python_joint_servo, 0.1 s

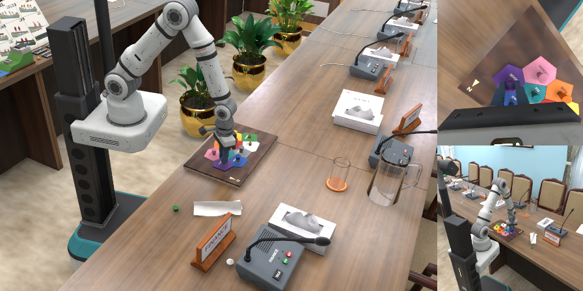R joints 7 34 124 0 21 -44, 485 -49 53, 1 0 -100, -60 80 0, 21. Torso joints 486. Base. Camera 782 -1365 1105, -19 78 -59, 97 26 3
arm.servo_j([0.116, 0.593, 2.172, 0.002, 0.371, -0.765])
arm.gripper.move(0.021)
torso.move(0.486)
base.move(0.000, 0.000, 0.000)

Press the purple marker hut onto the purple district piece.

arm.servo_j([0.116, 0.597, 2.171, 0.001, 0.369, -0.764])
arm.gripper.move(0.000)
